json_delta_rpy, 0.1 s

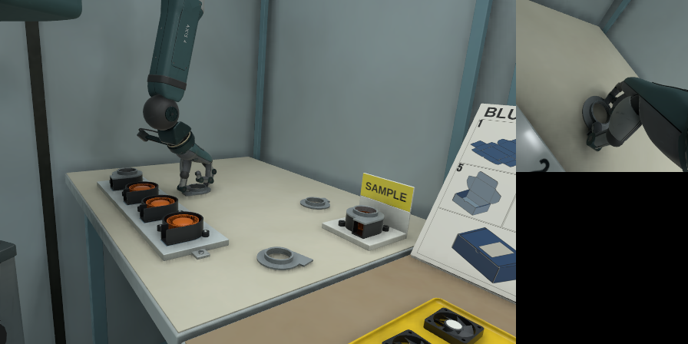R 449 -129 1, 2 -1 -100, 94 -35 2, 27, tips 16 18 106, 16 78 108, 6 43 70. Base. Camera -354 -562 286, 92 31 -24, 33 -94 5

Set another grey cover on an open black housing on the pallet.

{"arm": {"position": {"x": -0.1, "y": 0.0, "z": 0.9}, "grip": 0.12, "thumb": {"thumb_x": 0.0, "thumb_y": 1.1, "thumb_z": 0.0}, "index": {"index_x": 0.0, "index_y": -2.1, "index_z": -0.1}, "middle": {"middle_x": 0.0, "middle_y": 0.1, "middle_z": -1.8}}}
